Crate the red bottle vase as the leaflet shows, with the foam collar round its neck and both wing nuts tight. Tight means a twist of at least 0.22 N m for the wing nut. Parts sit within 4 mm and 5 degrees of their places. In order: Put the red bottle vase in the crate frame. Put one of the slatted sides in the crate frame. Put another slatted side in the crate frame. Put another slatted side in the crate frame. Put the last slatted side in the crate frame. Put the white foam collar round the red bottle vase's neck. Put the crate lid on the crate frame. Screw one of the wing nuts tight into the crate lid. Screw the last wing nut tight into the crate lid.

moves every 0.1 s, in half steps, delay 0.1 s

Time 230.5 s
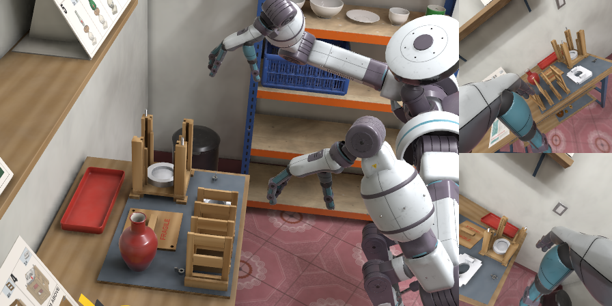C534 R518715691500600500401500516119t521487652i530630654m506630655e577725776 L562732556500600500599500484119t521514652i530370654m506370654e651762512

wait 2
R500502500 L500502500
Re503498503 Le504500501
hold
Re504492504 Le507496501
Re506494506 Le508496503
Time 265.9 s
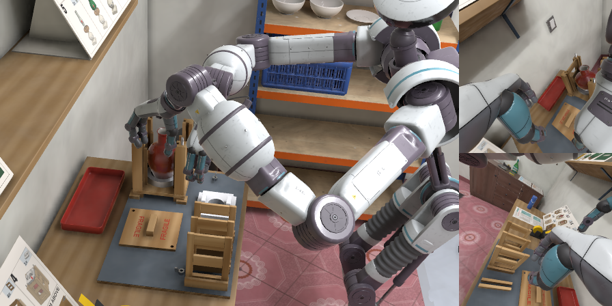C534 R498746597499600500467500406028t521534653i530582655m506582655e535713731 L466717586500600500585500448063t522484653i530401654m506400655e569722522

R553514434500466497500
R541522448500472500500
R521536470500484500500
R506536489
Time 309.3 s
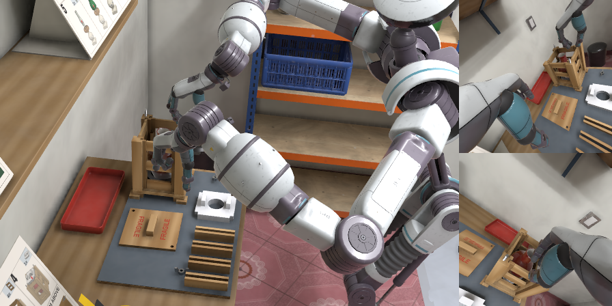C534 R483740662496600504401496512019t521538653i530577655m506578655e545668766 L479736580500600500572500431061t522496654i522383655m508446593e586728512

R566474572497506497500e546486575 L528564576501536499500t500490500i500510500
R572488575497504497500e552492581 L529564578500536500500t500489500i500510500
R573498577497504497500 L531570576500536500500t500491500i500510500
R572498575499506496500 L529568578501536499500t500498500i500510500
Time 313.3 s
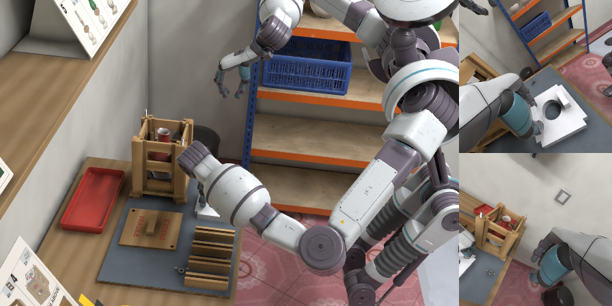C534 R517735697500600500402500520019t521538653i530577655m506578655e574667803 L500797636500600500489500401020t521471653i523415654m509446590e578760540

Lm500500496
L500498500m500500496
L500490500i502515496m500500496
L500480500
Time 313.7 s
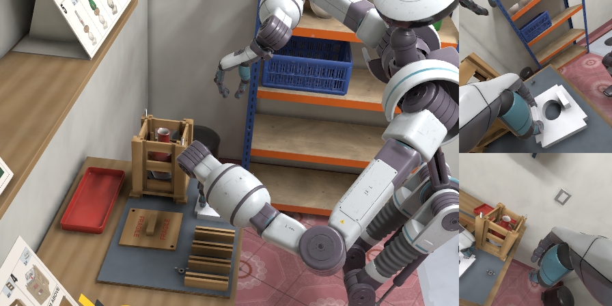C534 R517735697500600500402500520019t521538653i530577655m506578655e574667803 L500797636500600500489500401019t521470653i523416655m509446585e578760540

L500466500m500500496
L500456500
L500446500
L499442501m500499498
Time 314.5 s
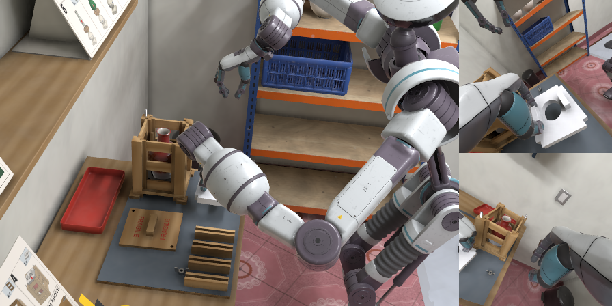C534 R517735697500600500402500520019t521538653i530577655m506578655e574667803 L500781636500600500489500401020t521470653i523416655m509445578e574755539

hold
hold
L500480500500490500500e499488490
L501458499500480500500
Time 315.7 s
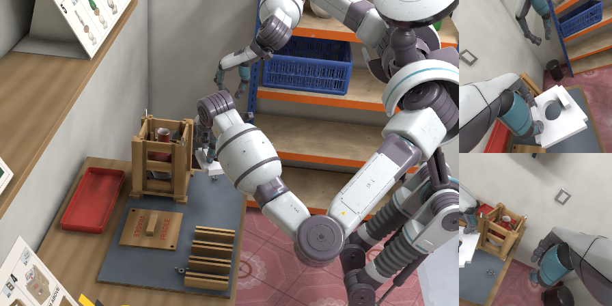C534 R517735697500600500402500520019t521538653i530577655m506578655e574667803 L500753637500600500536500407020t521470653i523416655m509445578e572746533

L501424501500464500500
L496430501500464500500
L490438504500464500500
L482446507500462500500
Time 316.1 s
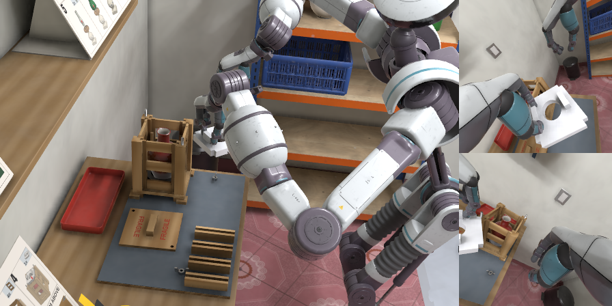C534 R517735697500600500402500520019t521538653i530577655m506578655e574667803 L500737637501600501560500420020t521470653i523416655m509445578e568740533

L467460515500462500500
L452476522500464500500
L439492527499464501500
L432502528499464501500
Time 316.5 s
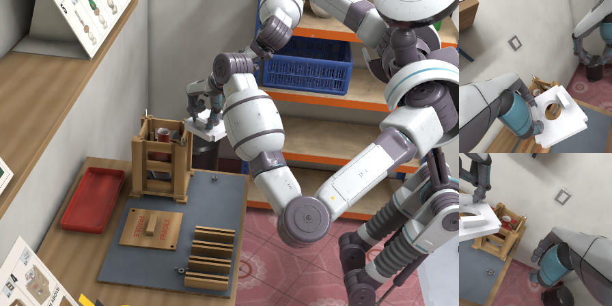C534 R518735697500600500402500520019t521538653i530577655m506578655e574667803 L494728640501600502580500440020t521470653i523416655m509445578e560735539

L429508528499464501500
L429510528499464501500
L432512531499462501500
L433516532499462501500
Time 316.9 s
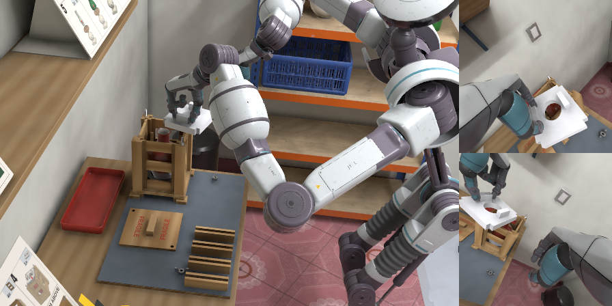C534 R517735697500600500402500520019t521538653i530577655m506578655e574667803 L479729646501600502593499464020t521470653i523416655m509445578e552734550

L438524531500466503500
L443534525500472503500e479502544
L465540515499482501500t502484496e491508523
L486540506
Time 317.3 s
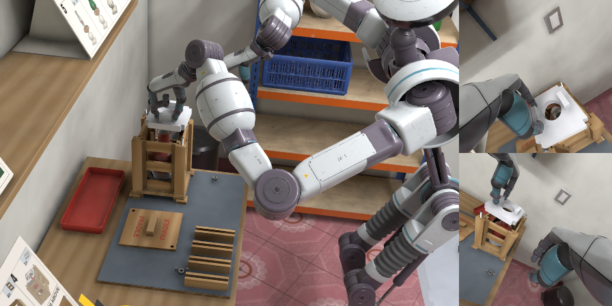C534 R517735697500600500402500520019t521538653i530577655m506578655e574667803 L466733652501600503599499489020t521470653i523416655m509445578e545734562

L499530499
L501514496500500503500
L501506499
hold
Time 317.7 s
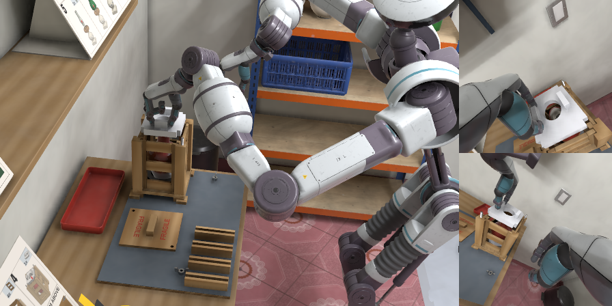C534 R517735697500600500402500520019t521538653i530577655m506578655e574667803 L464739652500600502600500492020t521470653i523416655m509445578e546736563

hold
hold
L499508501
L500516503
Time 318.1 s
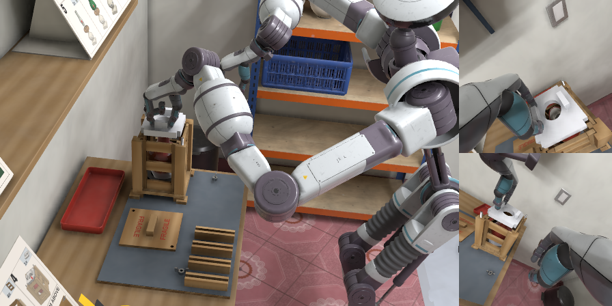C534 R517735697500600500402500520019t521538653i530577655m506578655e574667803 L464740653500600502600500492020t521470653i523416655m509445578e546736563

L500516503
L500508500501500501500
L499504499
L500506497
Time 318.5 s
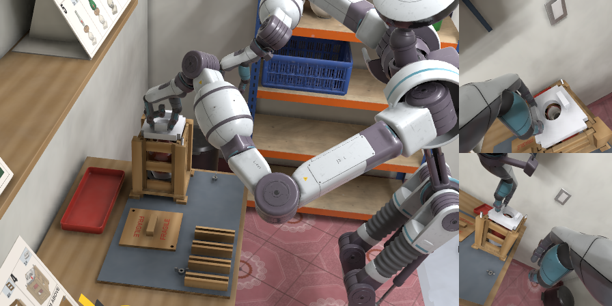C534 R517735697500600500402500520019t521538653i530577655m506578655e574667803 L464742653500600502600500492020t521470653i523416655m509445578e547738562

L500508500
L500510500
L500512500
L500512500
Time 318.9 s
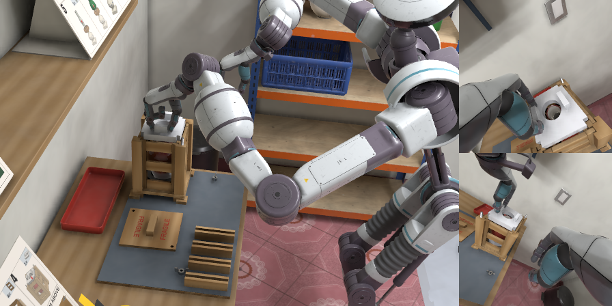C534 R517735697500600500402500520019t521538653i530577655m506578655e574667803 L464744653500600503600501492020t521470653i523416655m509445578e548739562

hold
L500502500
hold
hold
L501512501
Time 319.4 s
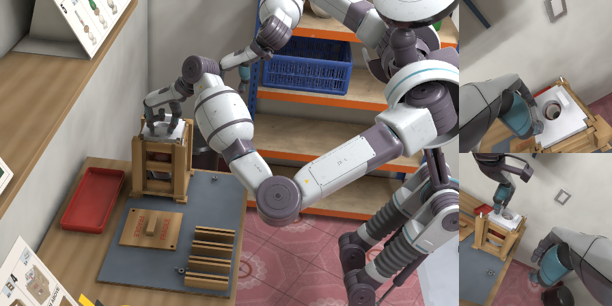C534 R517735697500600500402500520019t521538653i530577655m506578655e574667803 L464745653500600503600501492020t521470653i523416655m509445578e548740562

L500526503
L499532501
L499528501
L497526500
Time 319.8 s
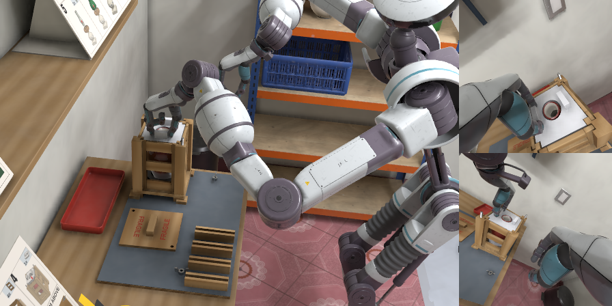C534 R517735697500600500402500520019t521538653i530577655m506578655e574667803 L463750653500600503600501492020t521470653i523416655m509445578e549742562

L499526499t502488498i502512497
L500516500t501496499i501504499
Lt500501500i500499500
hold
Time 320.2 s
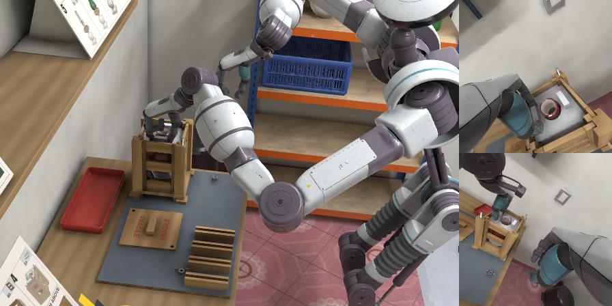C534 R517735697500600500402500520019t521538653i530577655m506578655e574667803 L463754653499600503600501492020t522471653i523415655m509445578e551744562

Lt500501500i500499500
hold
Lt500503500i499497500
Lt500507500i499492500m500501504
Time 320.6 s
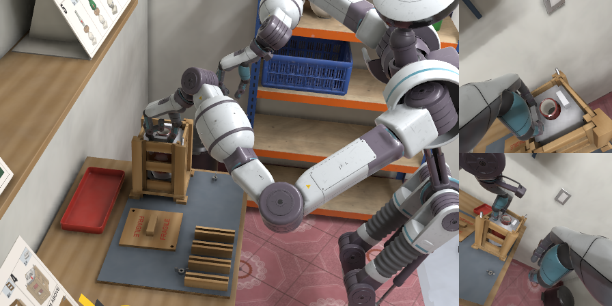C534 R517735697500600500402500520019t521538653i530577655m506578655e574667803 L463755653500600503600501492023t521473653i523413655m509445578e551744562

Lt500507500m500501507
Lt500504500m500500507
Lt500501500i500499500m500500508
Lt500499500m500500507
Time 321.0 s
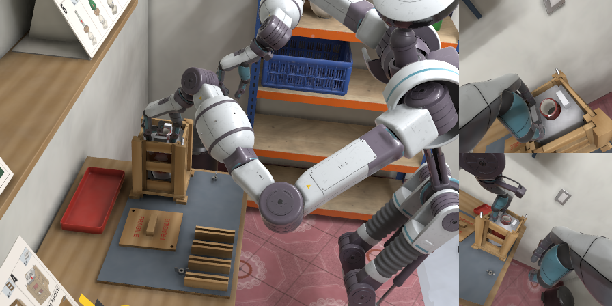C534 R517735697500600500402500520019t521538653i530577655m506578655e574667803 L463755653500600503600501492033t521479653i522406655m509445585e551744562

Lm500500506
hold
hold
L500476500m500500501e492482500
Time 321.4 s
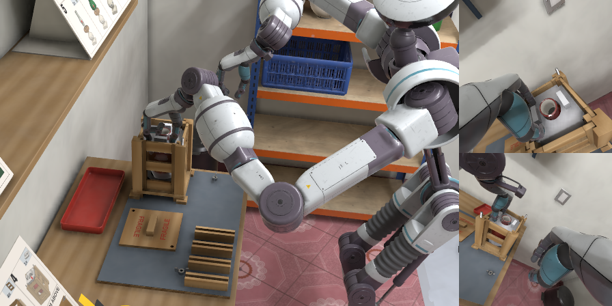C534 R517735697500600500402500520019t521538653i530577655m506578655e574667803 L463755653500600503600501492032t521478653i522406655m509446592e551744562

R497500497t500499500i500501500m500501500 L500450500e484470501
R486498477t500495500i500505500m500505500 L500422494500506500500e479458499
R473500450t500492500i500508500m500508500 L503416483499512499500
R456500422500498500500t500490500i500510500m500510500e435486432 L499430448499516499500
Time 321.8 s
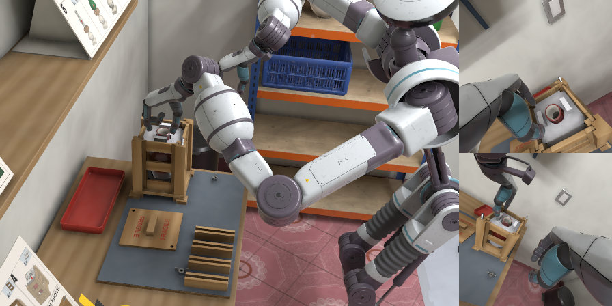C534 R515735694500600500402500520024t521536653i530580655m506581655e573667801 L464743653500600502599501489032t521478653i522406655m509446593e548739561

R444502406500496500500e428484416 L499462414500516500500
R441500401500496500500e431488413 L505488394500516500500
R442496402e435496412 L510500391501516499500
R442492405499498501500e441498409 L509498393501514499500
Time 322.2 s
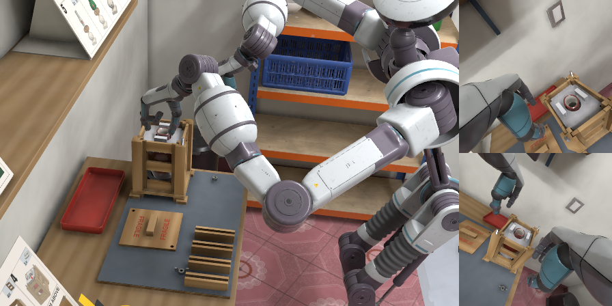C534 R503735675501600500402501518041t521528653i530588655m506589655e558665785 L464735634500600501597501477032t521478653i522406655m509446593e552734550

R442500405499496501500e445502408 L507502394499514499500
R441498406e452500409 L500498395500514500500
R445502408499496501500e458504412 L498502398500514500500
R445500408e464502412 L500496398500514500500
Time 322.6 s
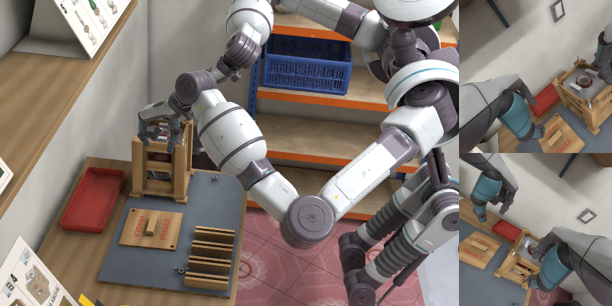C534 R491735655501600500401501516041t521527653i530589655m506589655e545664764 L465735612500600501594500467032t521478653i522406655m509446593e563733534

R448502408500496503500e466506409 L507496400499514499500
R448512408e469514409 L506496398499514499500
R451528408499496501500e471526408 L503502398500514500500
R454550416e475534415 L499502397500514500500
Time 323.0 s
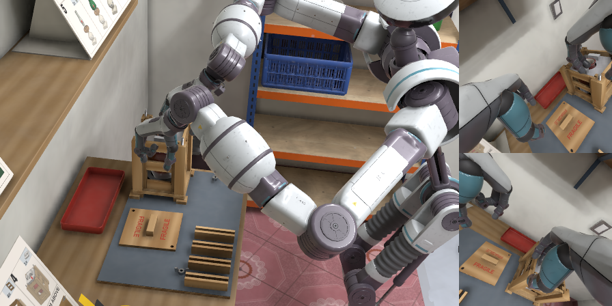C534 R479736634501600501401501513041t521527653i530589655m506589655e537666744 L466735590500600500590500457032t521478653i522406655m509446593e573729522

R458566426499496504500e479542422 L498500401500514500500
R463580440499496504500e485550439 L500498418500512500500
R469590455e487556448 L503502438499508499500
R472596463499498501500e490560453 L502502467
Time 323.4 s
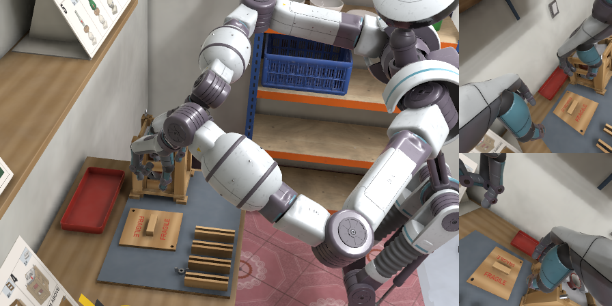C534 R471751619501600501401501510041t521527653i530589655m506589655e533674727 L465735570500600500586500448032t521478653i522406655m509446593e580726515

R472598463499496501500e493562453
R470600459e496562448 L500498500500500500500
R470600456e499564442 L500500500
R475598457500496503500e502566445
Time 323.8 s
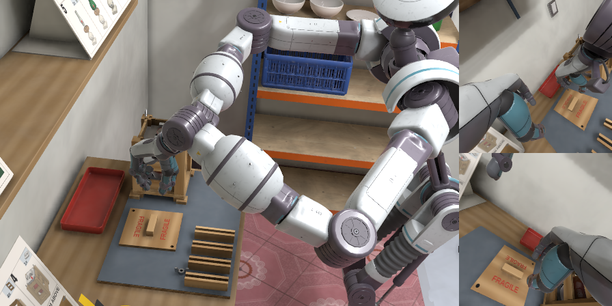C534 R464772610501600500400501509041t521527653i530589655m506589655e531687715 L465735568500600500585499448032t521478653i522406655m509446593e582726514

R478592463e506564452
R486578480e507566473
R494558497e507564496
R499532504e506542506
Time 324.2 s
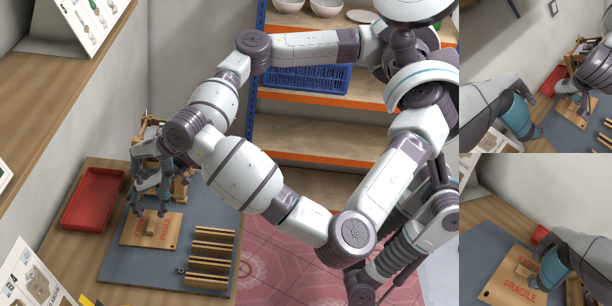C534 R461790604501600501400501507041t521527653i530589655m506589655e532701704 L465735567500600500585500448032t521478653i522406655m509446593e582726514

R500510503e503514506
R501502501499500501500
hold
hold
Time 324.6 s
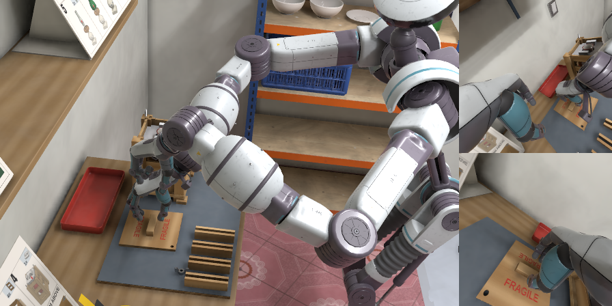C534 R461793604500600500400500507041t521527653i530589655m506589655e532706705 L465735568500600500585499448032t521478653i522406655m509446593e582726514

hold
R499500501
hold
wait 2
R504520501
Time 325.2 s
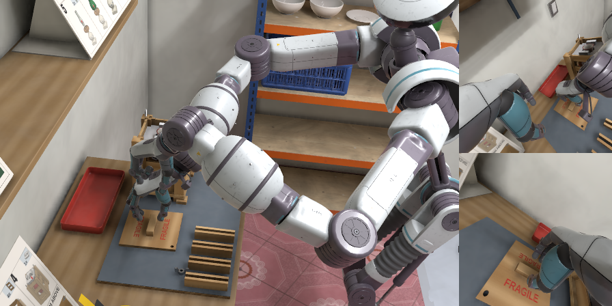C534 R460793604500600500400500507041t521527653i530589655m506589655e532706705 L465735568500600500585500448032t521478653i522406655m509446593e582726514

R507540501t501504500i500498500m500498500
R506546500500498500500t501502500i500499500m500499500e507538499
R501534499t501507499i500497499m500498499e508544500
R499520501t500502500i500499500m500498500e506532503
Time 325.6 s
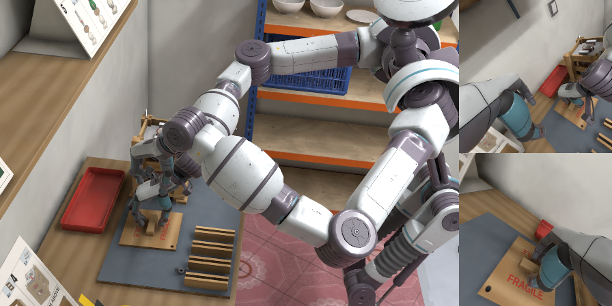C534 R462799604500600500400500506038t521530653i530587655m506588655e533711705 L465735568500600500585500448032t521478653i522406655m509446593e582726514

Rt500501500m500499500
Rt500506499i500496500m500498500
Rt501513497i499492498m500496498
Rt501518495i499488497m500494498
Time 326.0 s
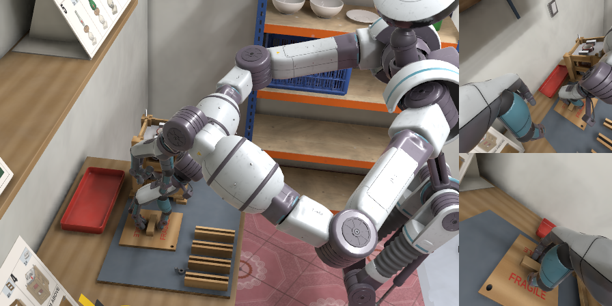C534 R461801604500600500400500506034t522532653i530586654m506586655e534715705 L466735568500600500585500448032t521478653i522406655m509446593e582726514

Rt501515496m500494498
Ri500493499
Rm500497500
Rt501511497i500492498
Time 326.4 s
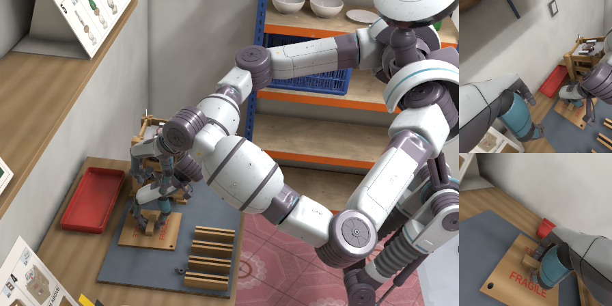C534 R461801604500600500400500506018t522541651i529579653m506580653e534715705 L466735568500600500585500448032t521478653i522406655m509446593e582726514

Rt501512497i500492498m500497500
R501494501
R501482501t501513497i500491498m500497500
R499466501m500496499
R499452501
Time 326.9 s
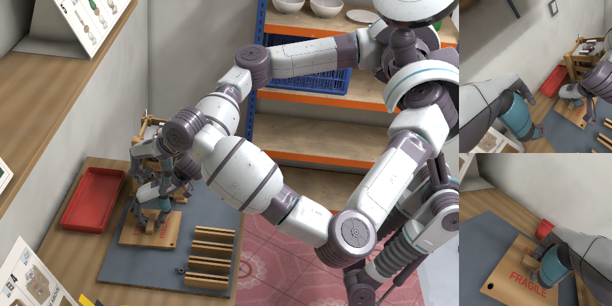C534 R462799604500600500400500506018t522542652i530579654m506580654e534715706 L465735568500600500585500448032t521478653i522406655m509446593e582726514

R499442501t501514496i500489497m500494498
R497440500e494464506
R499452499e494468503
R501466499e496478501
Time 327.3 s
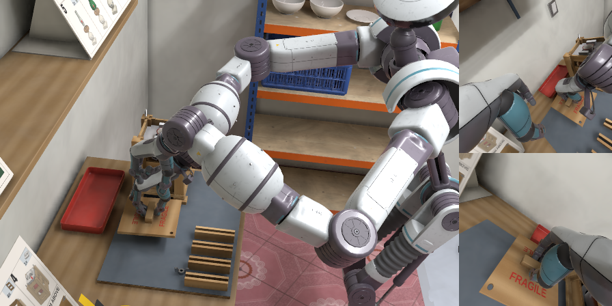C534 R461787605500600500400500506017t522541652i530578654m506579654e532709708 L465735568500600500585500448032t521478653i522406655m509446593e582726514

R504486501
hold
R500500500
hold
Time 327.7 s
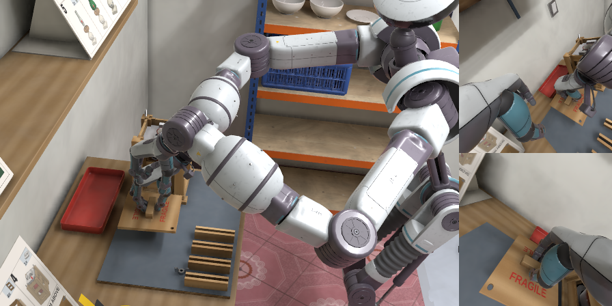C534 R461784605500600500400500506017t522541652i530578654m506579654e532706709 L465735568500600500585500448032t521478653i522406655m509446593e582726514

hold
hold
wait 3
R501476504
R503450508500502500500
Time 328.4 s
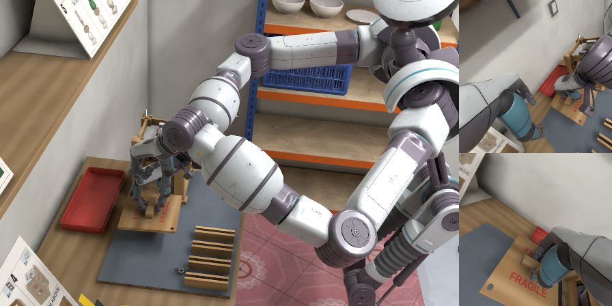C534 R462784605500600500400500506017t522541652i530578654m506579654e532706708 L465735568500600500585500448032t521478653i522406655m509446593e582726514

R503422517e494456523
R503410523e494446528
R501396524e496442530
R501398524501502499500e498444527
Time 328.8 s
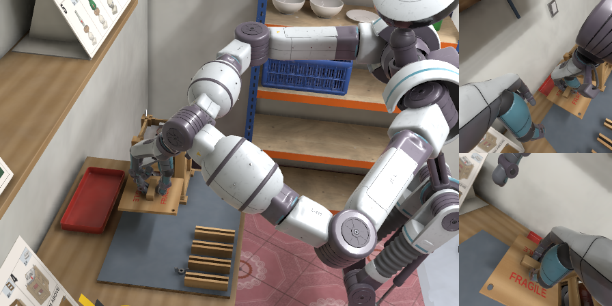C534 R462767608500600500400500507017t522541652i530578654m506579654e531698713 L465735568500600500585500448032t521478653i522406655m509446593e582726514

R500398525e500444525
R501400527e501446530
R500402534500502500500e503444531
R498410541
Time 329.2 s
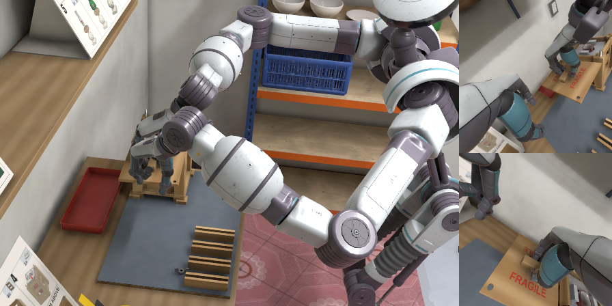C534 R462745614500600500400500508017t522541652i530578654m506579654e531686720 L465735567500600500585500448032t521478653i522406655m509446593e582726514

R497430562501502499500
R501456581
R501476595e514486585
R504488598500502500500e518488589
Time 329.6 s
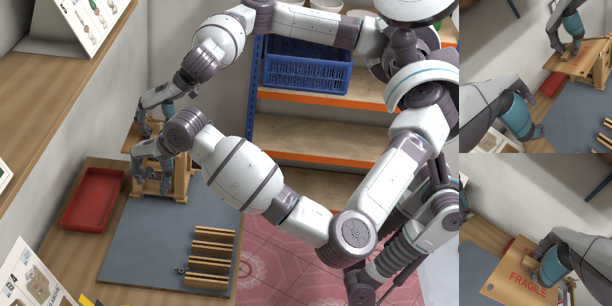C534 R463732628500600500400500509017t522541652i530578654m506579654e533679731 L465735567500600500585500448032t521478653i522406655m509446593e582726514

R507496600e522496591
R507500600e525502591
R505500596500502497500e528502585
R505506588500502497500e525506571
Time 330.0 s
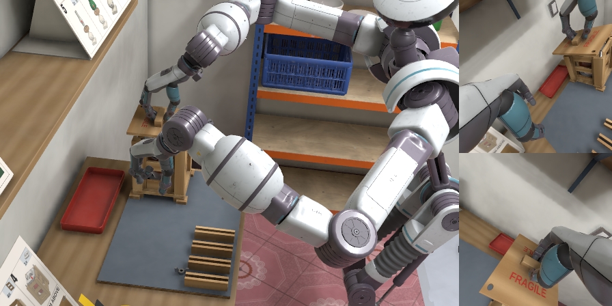C534 R464732650499600500401499510017t522541652i530578654m506579654e538677751 L465735568500600500585500448032t521478653i522406655m509446593e582726514

R503512559e520506551
R503530531e510514527
R501526510
R500512503
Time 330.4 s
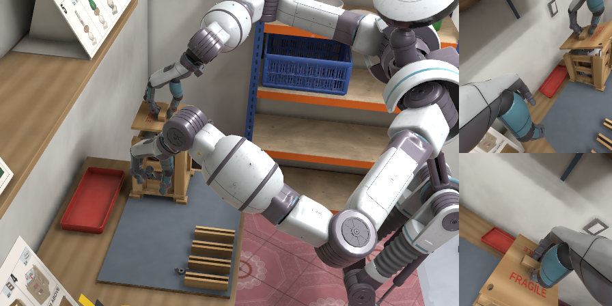C534 R465736661500600500401500511017t522541652i530578654m506579654e542680763 L465735568500600500585500448032t521478653i522406655m509446593e582726514

hold
hold
hold
hold
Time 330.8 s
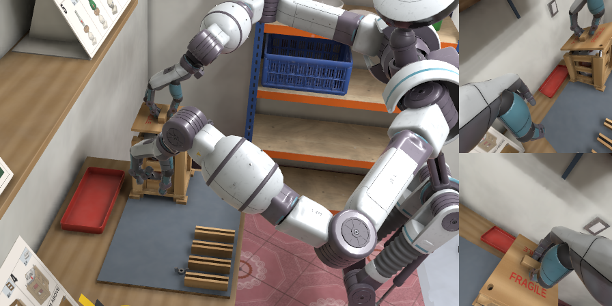C534 R465737661500600500401500511017t522541652i530578654m506579654e542680764 L465735568500600500585500448032t521478653i522406655m509446593e582726514

R500506503501500501500
R499512507
R499512507501500501500
R501506504
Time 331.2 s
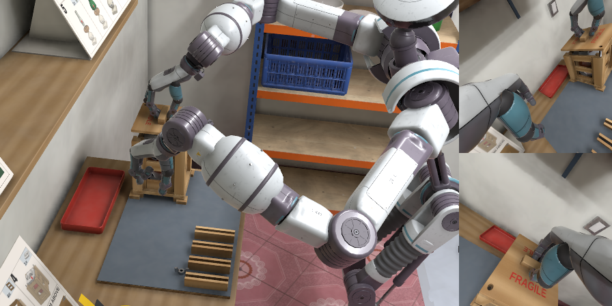C534 R465738662499600501401499511017t522541652i530578654m506579654e542681764 L465735567500600500585500448032t521478653i522406655m509446593e582726514

R501506501
R501506501t502515496m500494498
R500508500
R501508499
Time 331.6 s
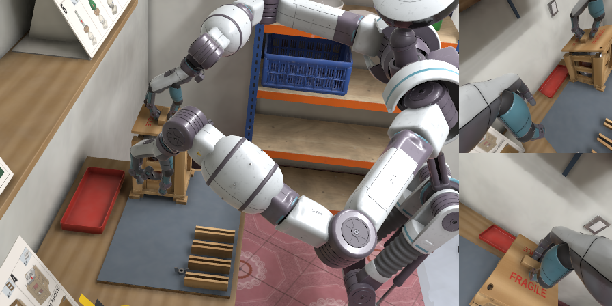C534 R465740663499600501401499511017t522541652i530578654m506579654e543682764 L465735568500600500585500448032t521478653i522406655m509446593e582726514

R503512500
R503518500
R503518500500500500500
R501518499
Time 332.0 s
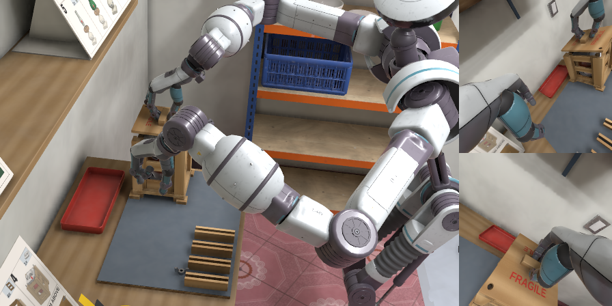C534 R465740663498600500401498511017t522542652i530578654m506579654e543683765 L466735568500600500585500448032t521478653i522406655m509446593e582726514

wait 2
R501506499
R501494499
R501484499e500484497
R503478500
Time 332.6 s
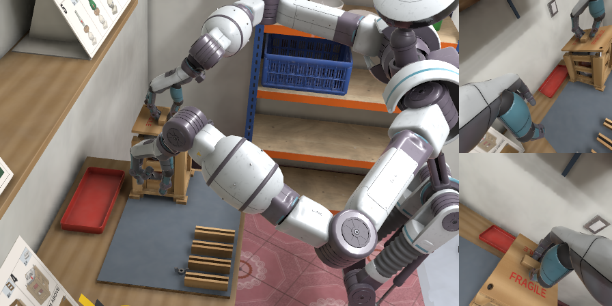C534 R465740663499600500401499511017t522541652i530578654m506579654e543683765 L465735568501600500585499448032t521478653i522406655m509446593e582726514

hold
R501494501
hold
hold
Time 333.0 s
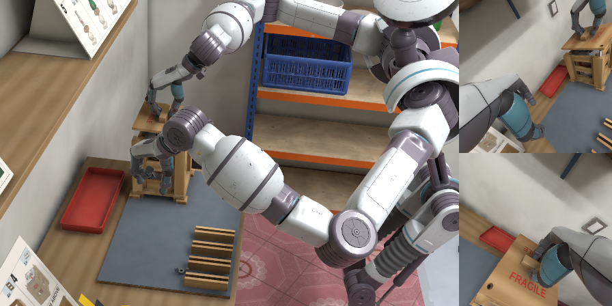C534 R466737663499600501401499511017t522541653i530578654m506579654e543681765 L466735568500600500585500448032t521478653i522406655m509446593e582726514

hold
hold
R500504497500498500500
R496510496500496497500
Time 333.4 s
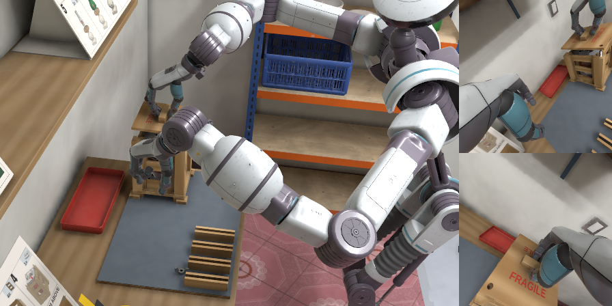C534 R465737663499600501401499511017t522541653i530578654m506579654e543680765 L465735568500600500585500448032t521478653i522406655m509446593e582726514

R494510497
R497506500
R500504500
R500506500
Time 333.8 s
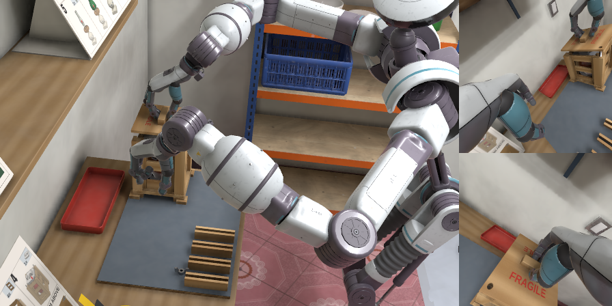C534 R465739662500600501400500509017t522541653i530578654m506579654e542682764 L465735568500600500585500448032t521478653i522406655m509446593e582726514

R500508500
R500512500
R499512499
R499512499
